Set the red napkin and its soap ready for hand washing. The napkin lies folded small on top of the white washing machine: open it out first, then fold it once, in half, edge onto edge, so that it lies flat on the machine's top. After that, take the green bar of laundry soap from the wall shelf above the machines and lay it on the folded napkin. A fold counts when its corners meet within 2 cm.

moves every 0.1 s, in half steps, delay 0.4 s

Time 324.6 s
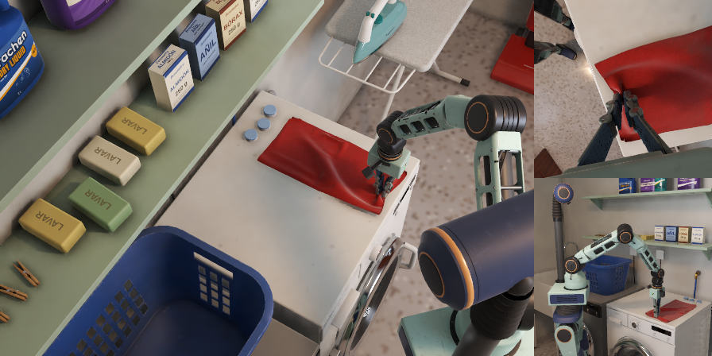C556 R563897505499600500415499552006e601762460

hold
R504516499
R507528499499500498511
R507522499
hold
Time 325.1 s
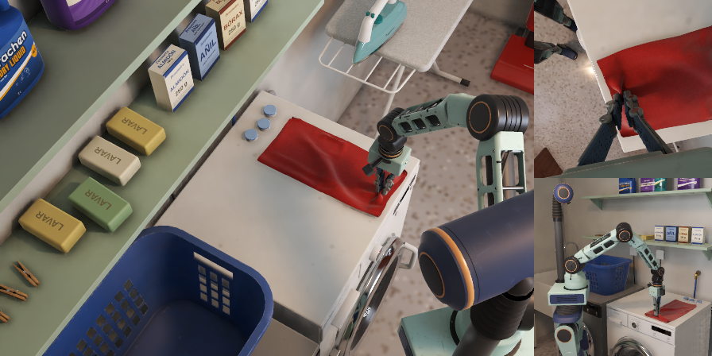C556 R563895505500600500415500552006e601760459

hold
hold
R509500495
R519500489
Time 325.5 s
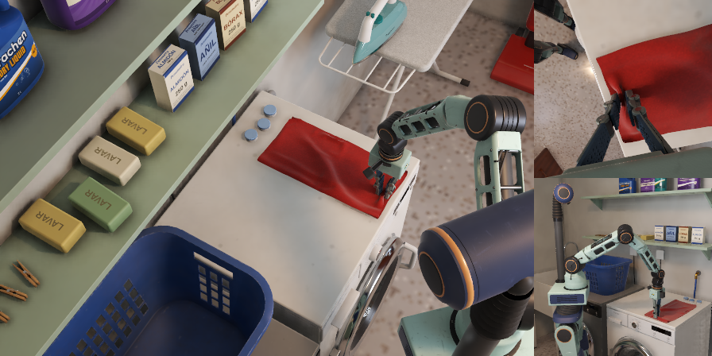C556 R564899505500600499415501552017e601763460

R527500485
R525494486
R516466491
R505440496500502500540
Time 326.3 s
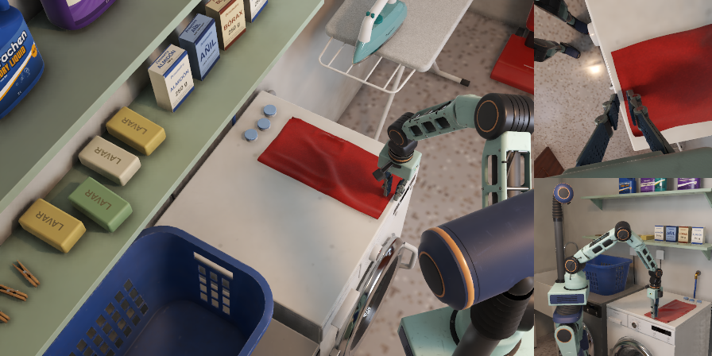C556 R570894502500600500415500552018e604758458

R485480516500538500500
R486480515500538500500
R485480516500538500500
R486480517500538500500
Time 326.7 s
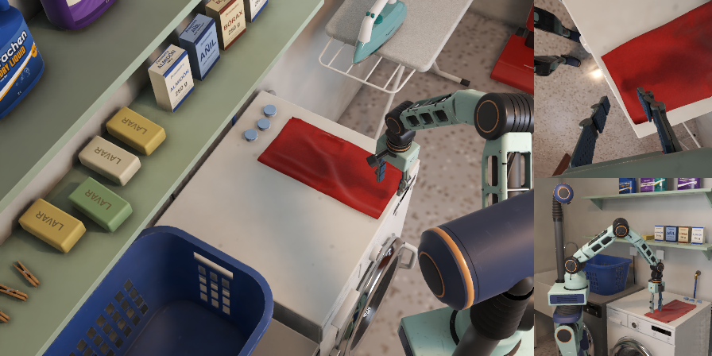C556 R567886505501600500431501572071e602753454

R486480517500538500500
R485480516500536500500
R485480516500536500500
R485480516500536500500
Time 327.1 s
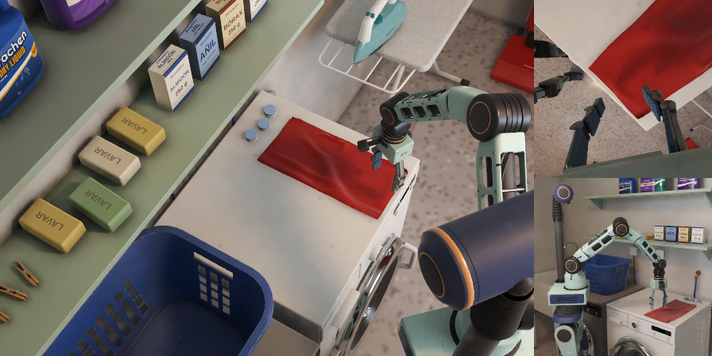C556 R564883508500600500451501587078e599753454

R486480517500538500500
R485480516500538500500
R486482515500538500500
R486482515502536499500
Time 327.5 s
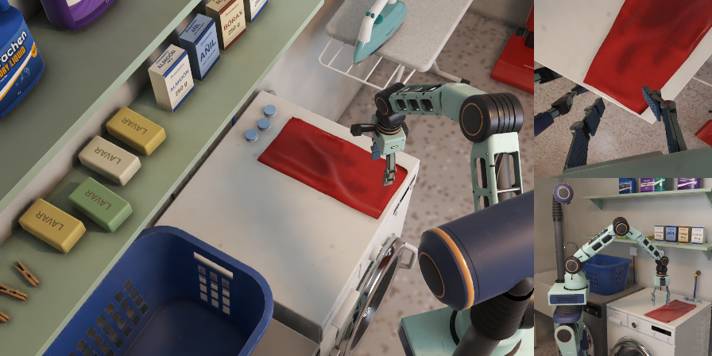C556 R561878512500600499477501597078e595752453

R486480517502536499500
R485480516500538500500
R486480517500538500500
R485482516500536500500
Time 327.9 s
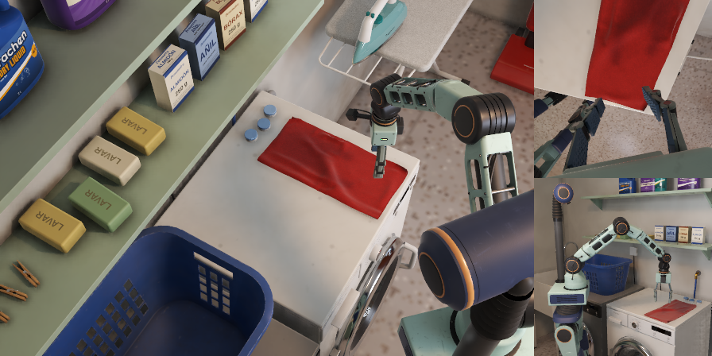C556 R558874515500600499506501600078e591752453

R485480516500536500500
R486482515500534500500
R492488509500522500500
R497496503500508500500
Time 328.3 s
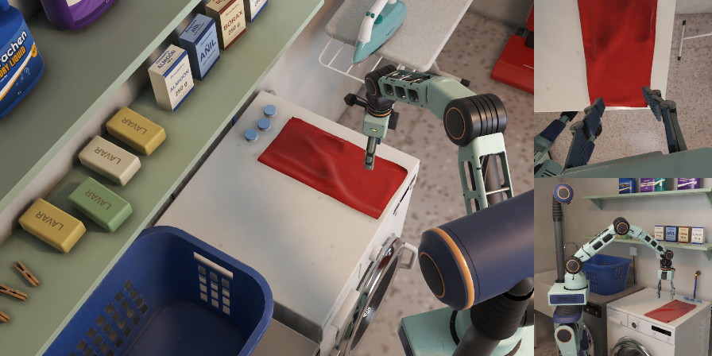C556 R555870519501600500534500594078e587752452

hold
hold
hold
Re518502506
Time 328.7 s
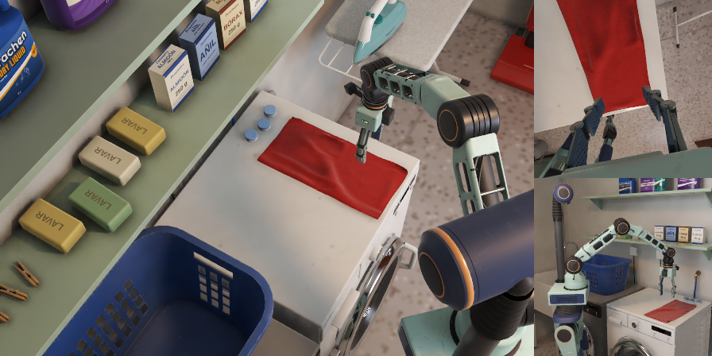C556 R552866522501600499552500585078e584753452

Re537506513
R503502500e543510516
Re543514516
R500500500e546516516
R501498502e544520517
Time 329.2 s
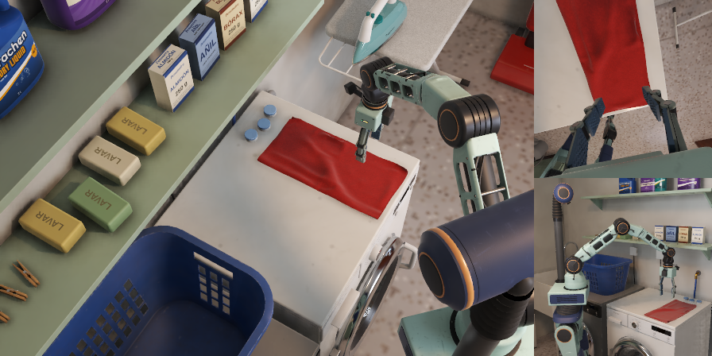C556 R552866522501600500552500585078e585753452

Re543522516
Re543524516
R500488500507500508500e552504502
R501472502513500521500
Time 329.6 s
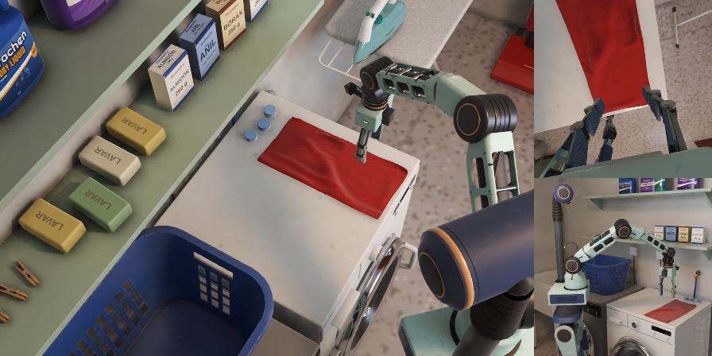C556 R552867521501600500552500586078e595756456

R500458500518500530500
R498454501520500533500
R496456498520500533500
R496460498519500534500
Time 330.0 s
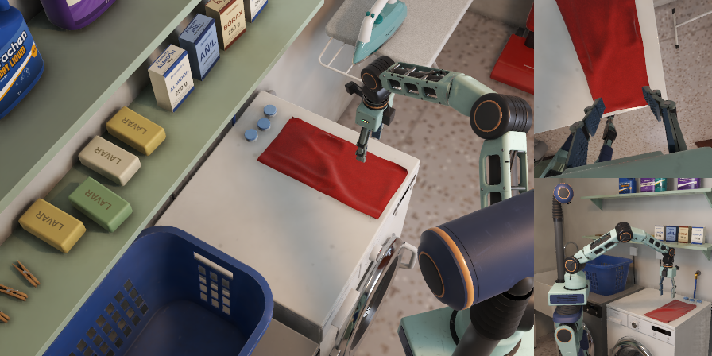C556 R552866522498600501552500586078e605759458

R488456492516500531500
R478448484514498525500
R461440470511498519500
R446438457506500513500
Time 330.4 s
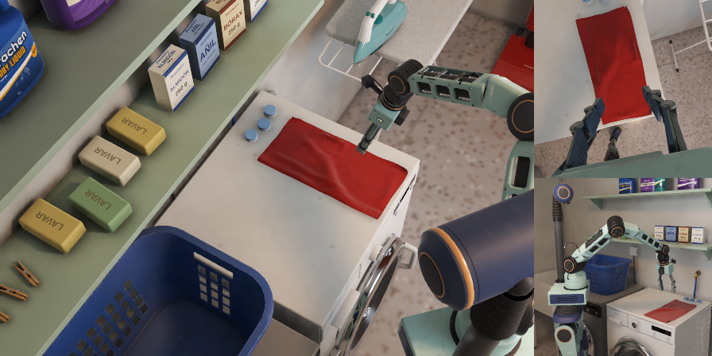C556 R552856522476596516552499585078e619750449

R434434449504500510500
R432436446505500509500
R433436444505500509500e482464458
R433436444504498507500e480468459
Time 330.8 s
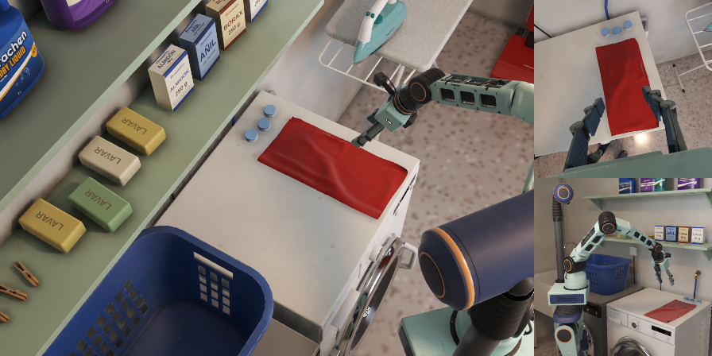C556 R547845518458587526552499586078e628744440

R433436447504498507500
R432438446505500509500
R433436444504500510500
R432434446504498510500
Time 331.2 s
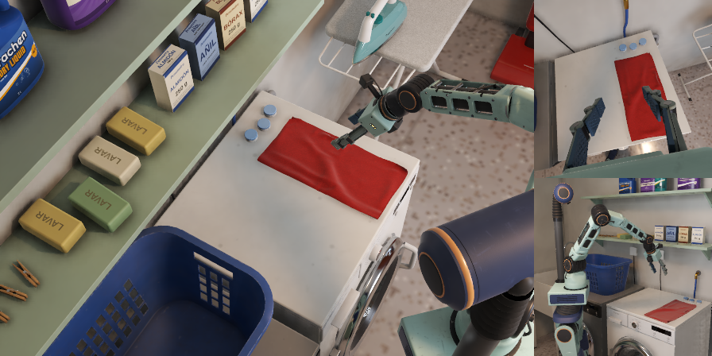C556 R533831507452583530553499585078e624735430

R433436447505498509500
R433436447505500509500
R433436444505500509500
R432438446505498509500
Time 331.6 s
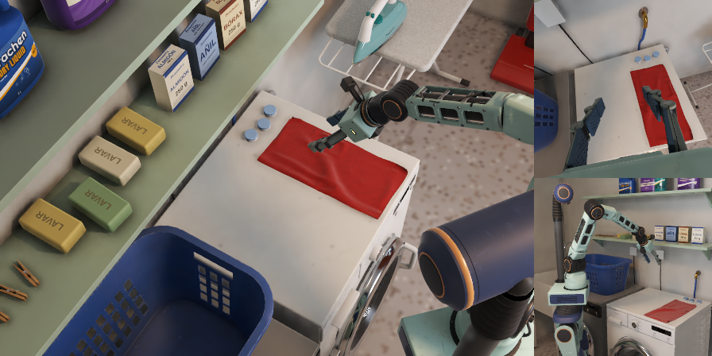C556 R518816495448578533553499585078e617728420

R429442445505498509500
R427444444505498509500
R426448442504500507500
R426452442504500507500
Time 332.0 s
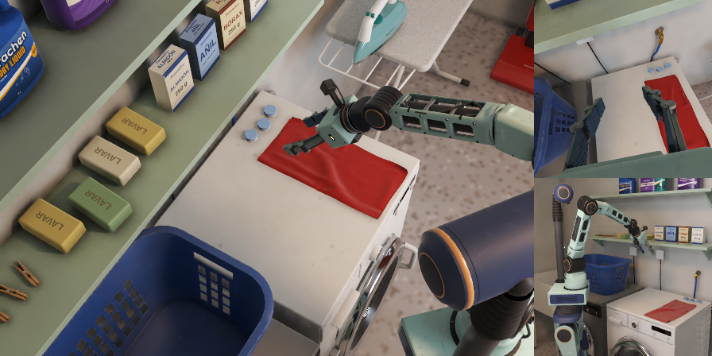C556 R504802483443574536553499585078e611722408

R429460445502498506500
R440468452501500504500e474498488
R445472458e485502513
R441474456e485506534
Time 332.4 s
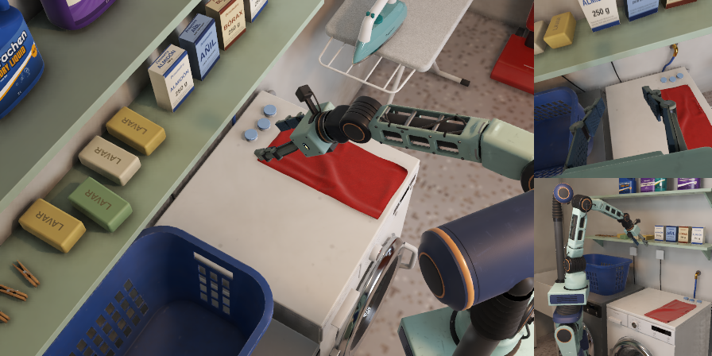C556 R488790471439569538552499585078e602719398

R434476451e477508541
R427478447e466510540
R423478442e455514539
R422480441
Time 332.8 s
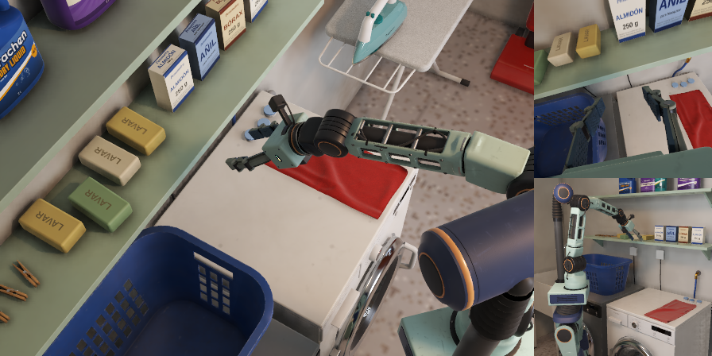C556 R474782460437567539552500585078e596719394

R421482439
R419482438
R422482441500500503500
R422482441
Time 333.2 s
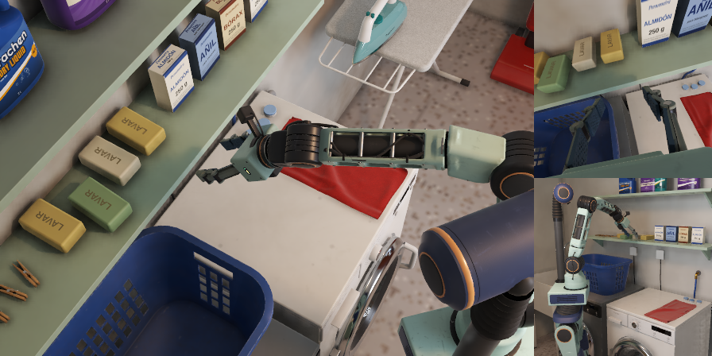C556 R459778449437567539552500585078e589721403

R422482441
R422484441
R422482441
R420482442
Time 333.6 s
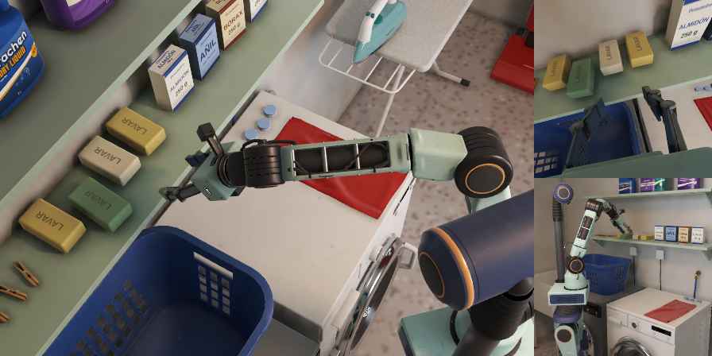C556 R440773435437567539552500585078e570728410

R422484443
R446490459
R477496483
hold
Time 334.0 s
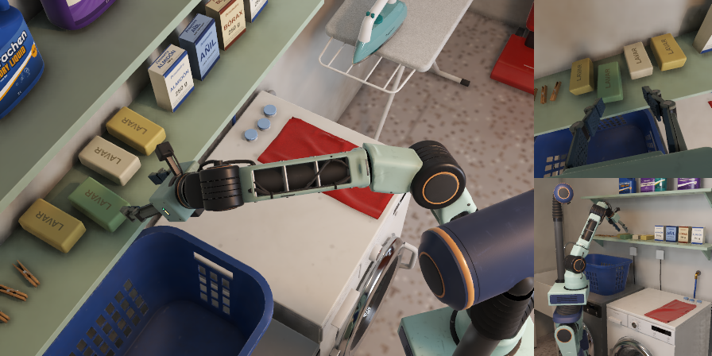C556 R422770421437567539552500585078e550737406

hold
R506518516498508501495e505500512
R509536532498516501500e503502513
R499540535498512501500e495508512
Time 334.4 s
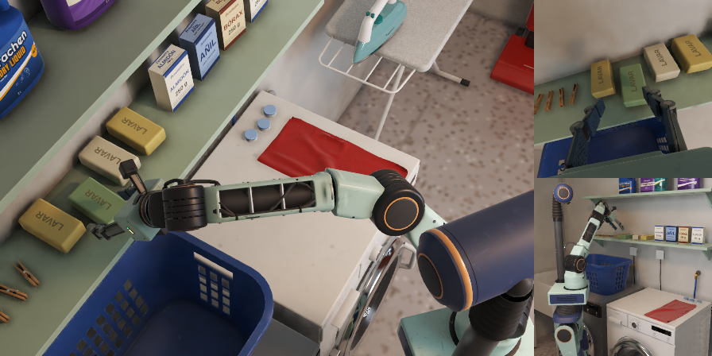C556 R413768414437567539552499585078e541743401

R487532525500506500500e487514509
R486518512e490512504
R494506502
hold
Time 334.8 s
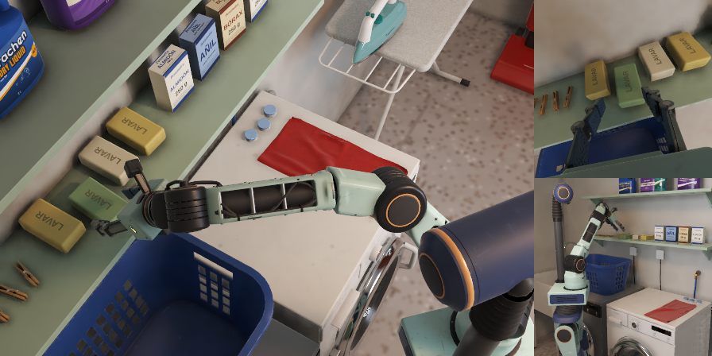C556 R414772418439567542557500582073e542743403

hold
R498502501
R497504503
R495504504
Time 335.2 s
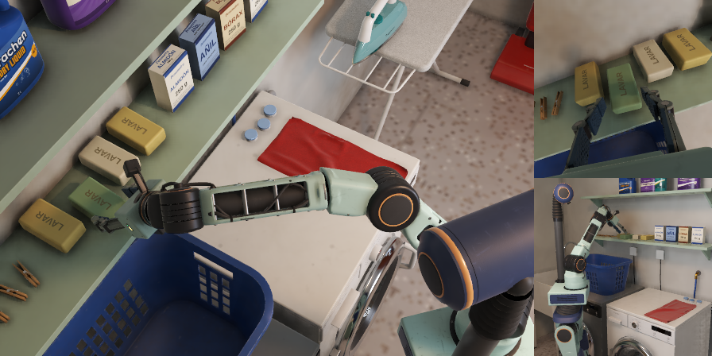C556 R412776421440567544559500581073e540745404

R494506505
R494508505
R494508505
R494508505
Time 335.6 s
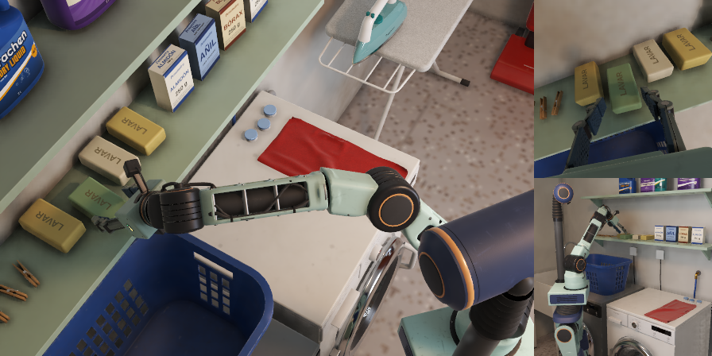C556 R412776422440567544559500581073e540745404

R493506504
R493506504
R494506505
R494508505
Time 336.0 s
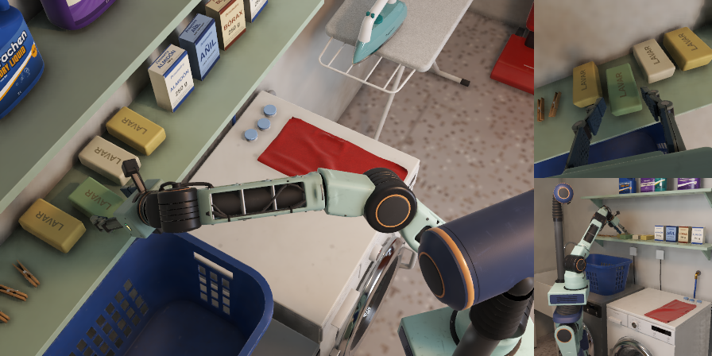C556 R411778423440567544559500581073e539746405

R494508505
R493508504
R494506505
R494506505
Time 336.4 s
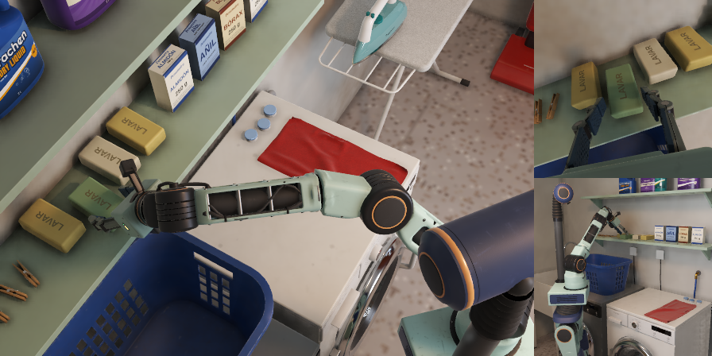C556 R409779424440567544559500581073e538747405

R494506505
R493508504
R493508504
R494508505
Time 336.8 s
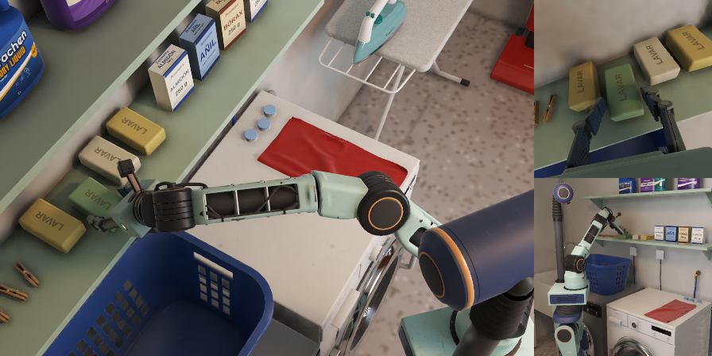C556 R408781425440567544559500581073e536749405

R494506505
R494506505
R494506505
R495506504
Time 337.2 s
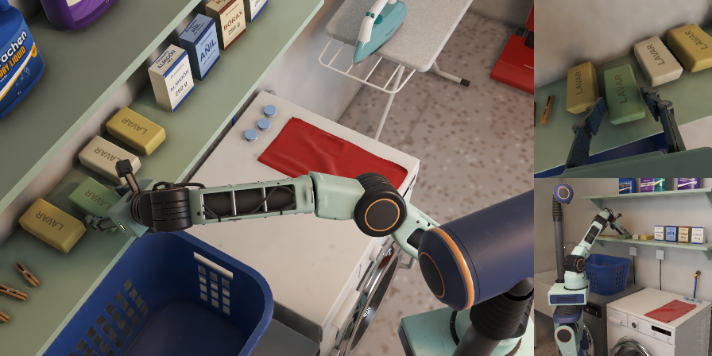C556 R406783426440567544559500581073e535750405

R497504503
R498502501
hold
hold
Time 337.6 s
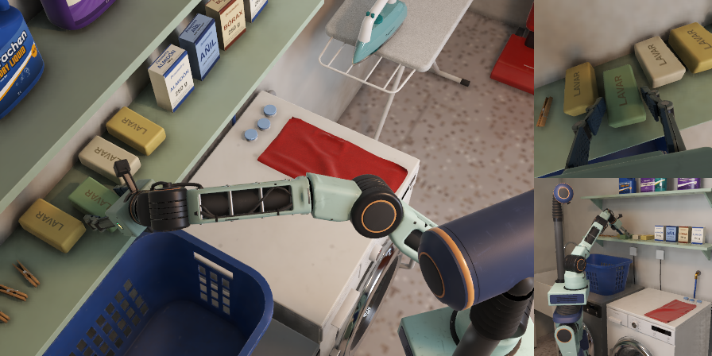C556 R405784427440567544559500581073e534752405

R500500500500500500477
hold
hold
hold
hold
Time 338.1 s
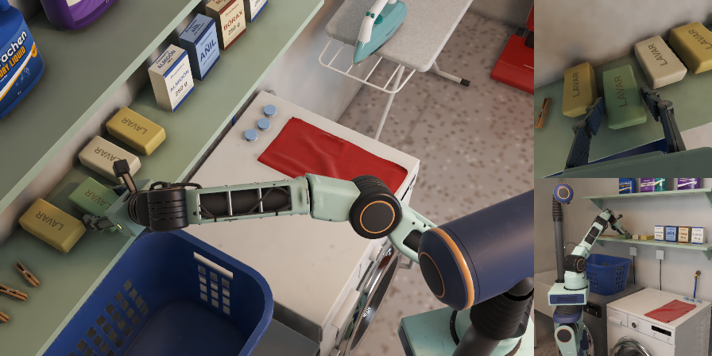C556 R405785427440567544559500581073e533752405

hold
hold
hold
R500494500
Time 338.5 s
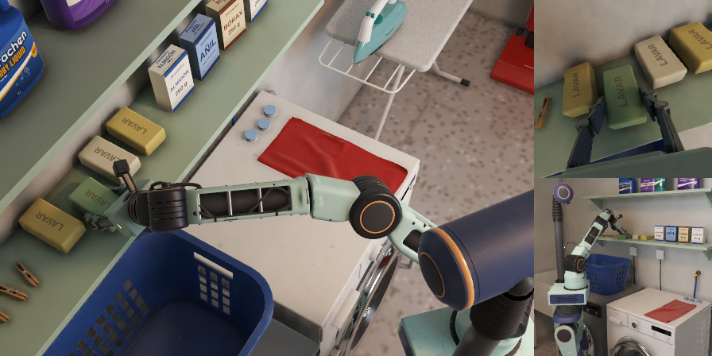C556 R405784427440567544559500581065e533752405

R500484500
R503468497
R508454493
R509456495
R505476496
hold
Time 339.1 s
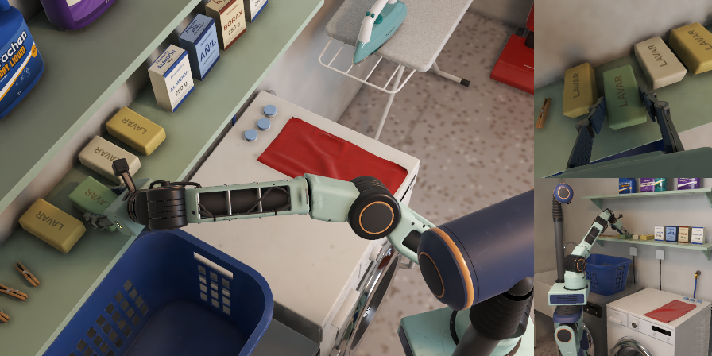C556 R405783427440567544559500581065e533752405

hold
hold
hold
Re499508514
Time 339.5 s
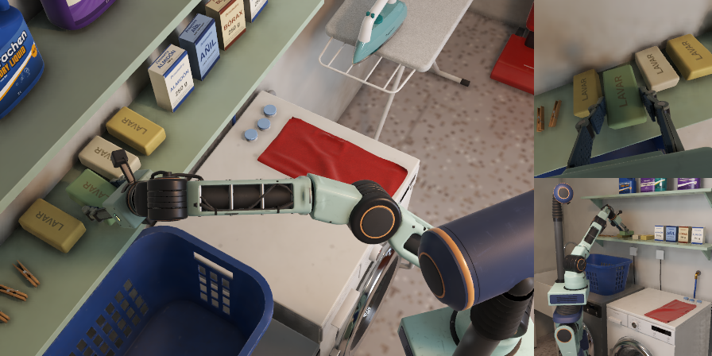C556 R406776426440567544559500581065e533752402

hold
R501500504e494514518
Re494516518
R524496485
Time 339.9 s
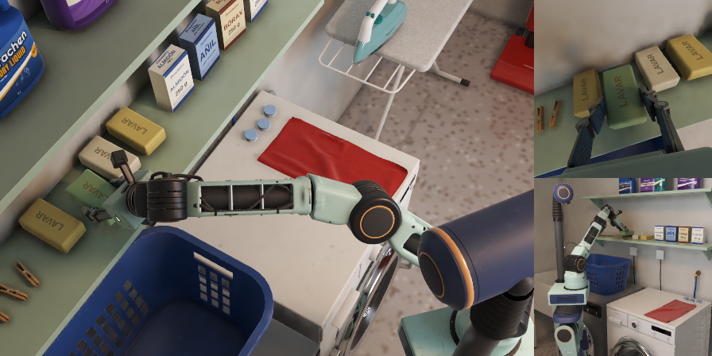C556 R406776426440567544559500581065e533752402

R557492456
R585488437e579430530
R594492431e578436520
R589498438
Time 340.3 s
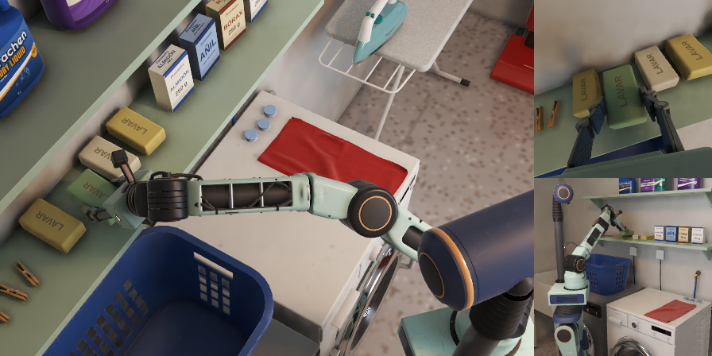C556 R406776426440567544559500581065e532755406

R589500438
R596498446
R601502457e587450488
R599508486500500497500e590460496
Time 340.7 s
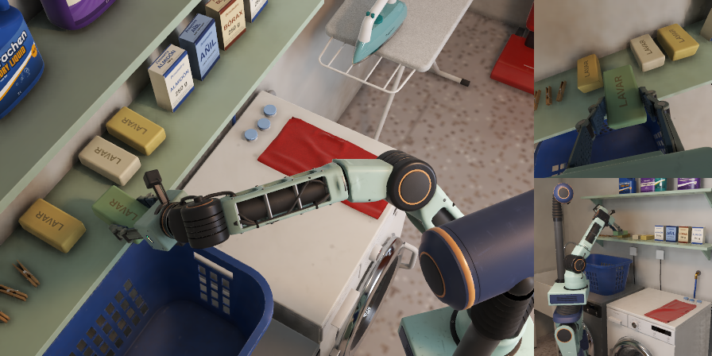C556 R424775413439566544559501581065e547742412

R591514511e595464494
R582520530499500498500e598466479
R569522546e590472475
R561524558500500497500
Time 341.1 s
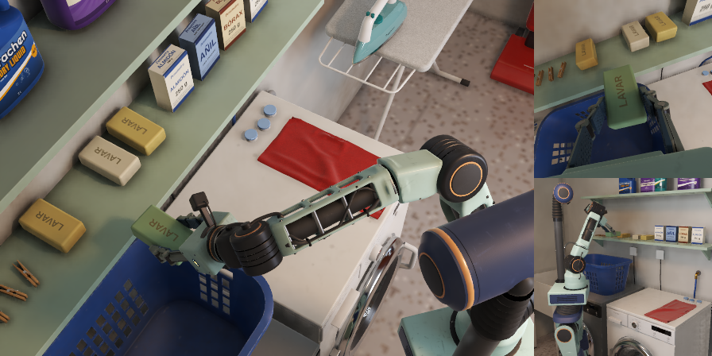C556 R445776403439566543559501581065e565729409

R554526572500498497500
R555528585
R559528592
R557528591500500500500
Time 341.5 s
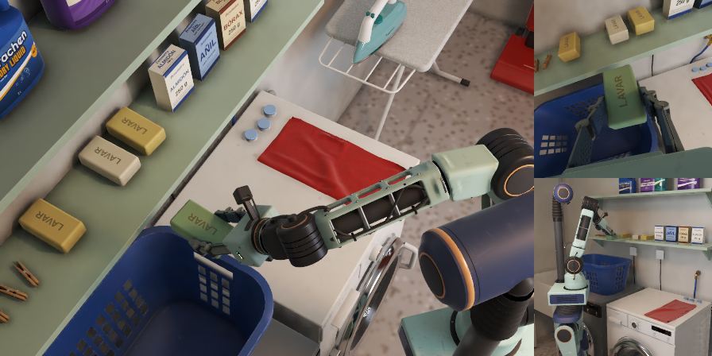C556 R461780411439566543558501581065e586722405

R555528590
R556528592502500499500
R559530592e564538556
R559528589e563540551
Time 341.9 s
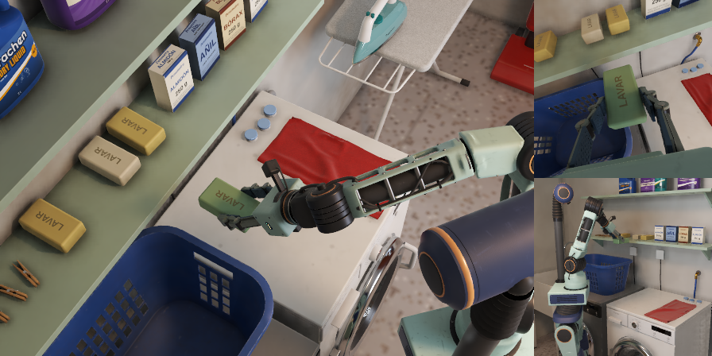C556 R474786429439567542557501582065e600724415

R559530592500498500500e565540541
R556528589e561542534
R557530591
R556528589502500499500
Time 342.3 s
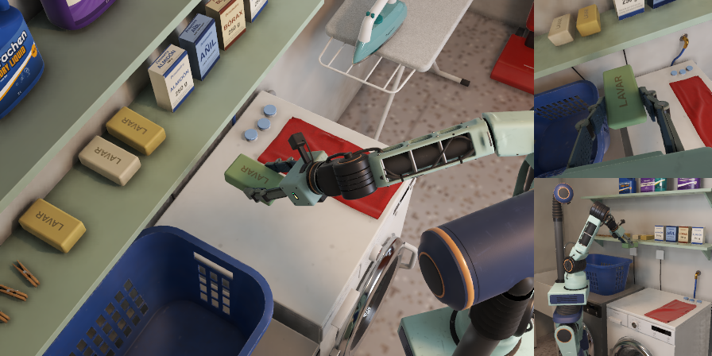C556 R486793448438567542556500583065e613731428

R558528588
R559530589
R558534588500500500500e551556525
R555538588
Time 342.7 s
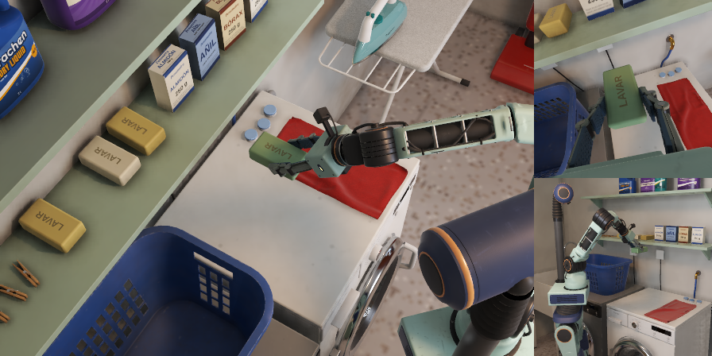C556 R499800470438567541555500584065e630743437

R553546586500498500500
R551554577
R546566571
R541576565e526554520
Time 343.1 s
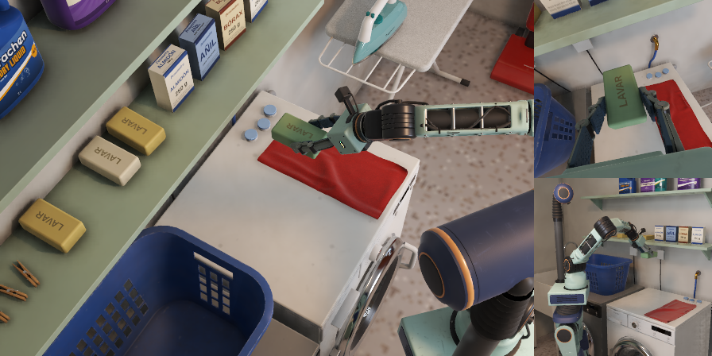C556 R510807487438567540554500584065e639751441

R536584556e521556521
R533590551e516554521
R528594542e511552519
R524598537e509554519
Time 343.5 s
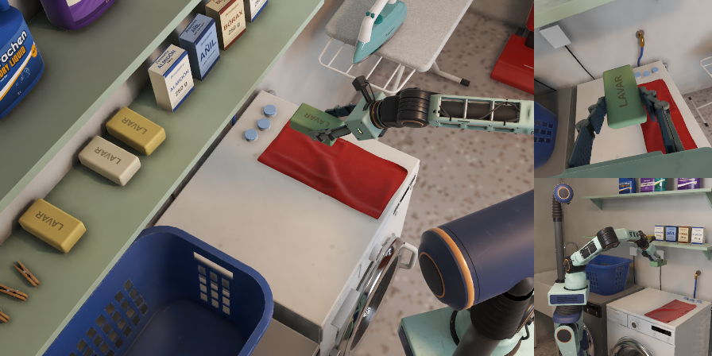C556 R520820504437567539553500585065e647763446

R523600536e506558519
R523600536e504560517
R523598536e502562517
R523600536e499564517
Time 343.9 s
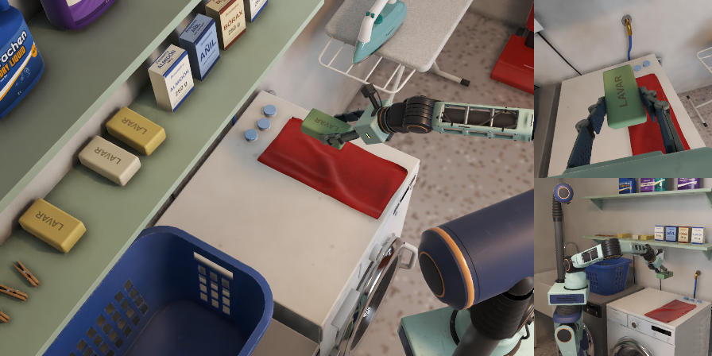C556 R528843515437567540553500585065e651779452

R520596533e501564513
R519594528
R514582519
R508564509
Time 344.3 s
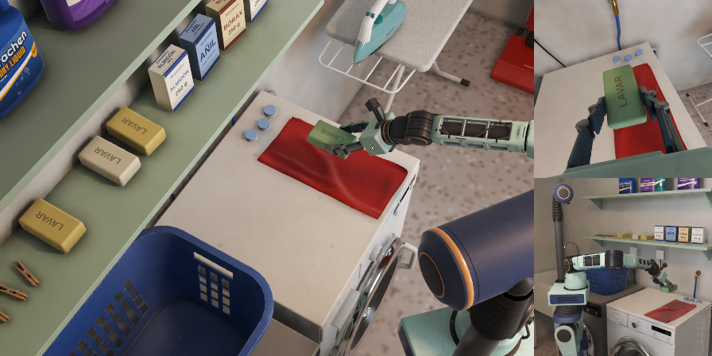C556 R532863522437567539553500585065e651790455

R503556503
R501554502
R501536502
R502516499
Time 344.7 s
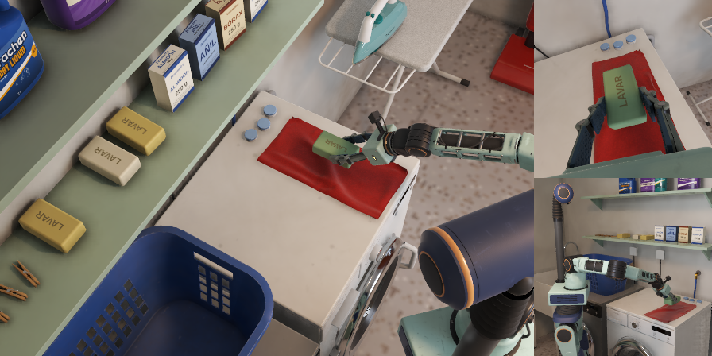C556 R535884527437567540553500585065e650805458

hold
hold
hold
hold
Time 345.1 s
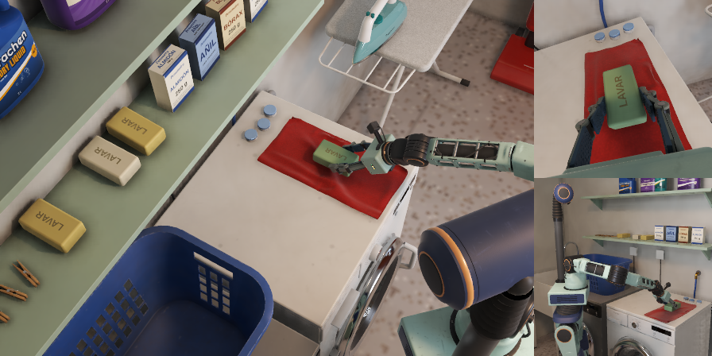C556 R535892527437567540553500585065e649810458

hold
R500496500
hold
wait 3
R502502499
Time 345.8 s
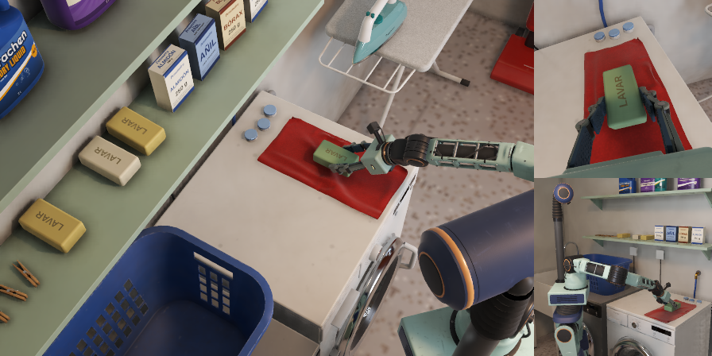C556 R535892527437567540554500584065e649810459

R502506499
R502508499
R502506499
R502506499
R501506502
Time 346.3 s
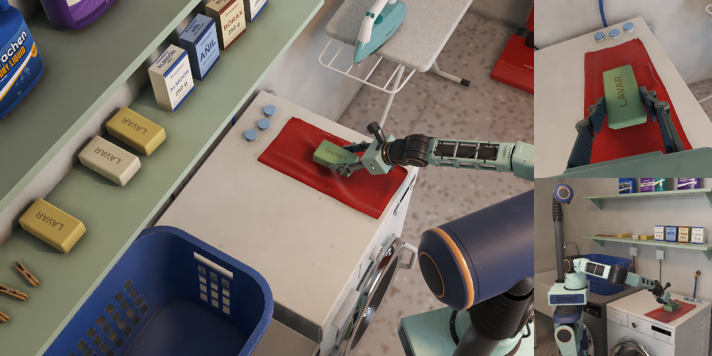C556 R535892527437567540553500585065e649810459

R501506502
R502506499
R500506497
R500508497
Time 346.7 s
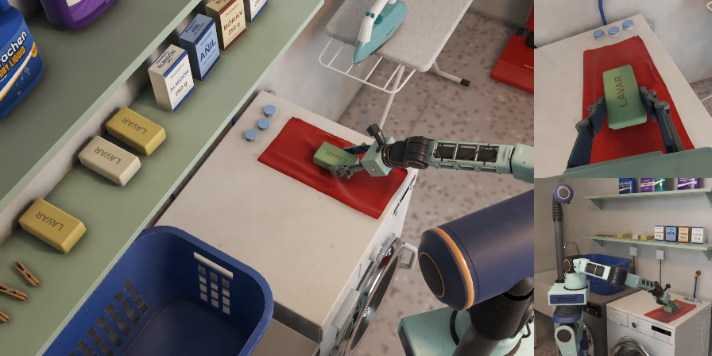C556 R535894527437567540554500584065e649812458

R502508499
R502506499
R500498500500500500500
R500498500
